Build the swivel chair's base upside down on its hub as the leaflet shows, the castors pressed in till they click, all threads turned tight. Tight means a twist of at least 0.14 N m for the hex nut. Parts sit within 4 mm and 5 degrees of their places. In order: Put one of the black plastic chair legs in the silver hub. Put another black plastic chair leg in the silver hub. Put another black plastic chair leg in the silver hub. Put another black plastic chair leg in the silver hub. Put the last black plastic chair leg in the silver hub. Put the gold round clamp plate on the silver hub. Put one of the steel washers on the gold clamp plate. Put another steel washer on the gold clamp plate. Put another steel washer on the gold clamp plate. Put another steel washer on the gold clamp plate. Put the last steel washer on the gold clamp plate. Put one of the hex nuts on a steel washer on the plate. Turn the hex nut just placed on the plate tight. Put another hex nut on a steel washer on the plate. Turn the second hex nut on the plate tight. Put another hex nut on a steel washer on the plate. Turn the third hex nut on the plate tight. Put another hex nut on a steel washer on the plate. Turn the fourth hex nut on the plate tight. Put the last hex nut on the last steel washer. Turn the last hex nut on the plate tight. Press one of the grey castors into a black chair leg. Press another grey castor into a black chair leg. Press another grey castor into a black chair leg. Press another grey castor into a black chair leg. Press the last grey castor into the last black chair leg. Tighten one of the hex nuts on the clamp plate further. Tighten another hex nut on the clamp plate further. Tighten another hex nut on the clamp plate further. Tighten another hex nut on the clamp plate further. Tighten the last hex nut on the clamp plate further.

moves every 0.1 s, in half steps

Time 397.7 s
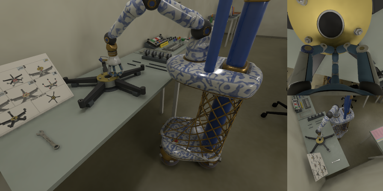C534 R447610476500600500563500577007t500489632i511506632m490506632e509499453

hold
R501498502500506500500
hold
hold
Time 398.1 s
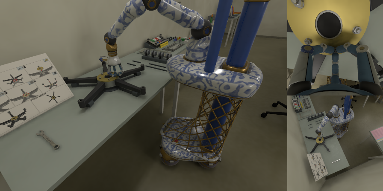C534 R447610476500600500567500574007t500489632i511506632m490506632e509499453

Rt500517486i476487477m522487477
Rt500506496i490495494m509495494
Rt500499500i500500501m500500501
Rt500498500i501501500m499501500
Rt500498500i502501500m498501500
Rt500498499i502502499m498501499
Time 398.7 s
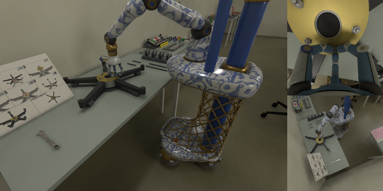C534 R447610477500600500567500574010t500487632i512506633m489507633e509499453

Rt500495500i504503500m496502500
Ri503502500m496502500
hold
hold
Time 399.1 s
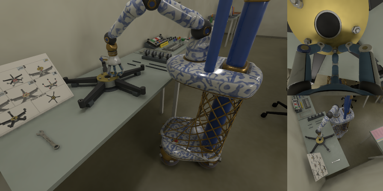C534 R447610477500600500567500574019t500482632i515509633m485509632e509499453

hold
hold
R500486500
R503472498
R518464487
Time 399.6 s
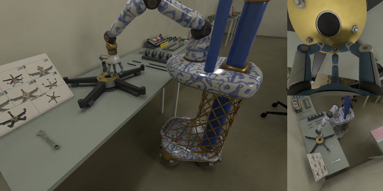C534 R447608477500600500567500574020t500482632i515509633m485509632e510497453

R534464476e533460477
R553474465e540456469
R563484458e542456470
R561494459e539464475
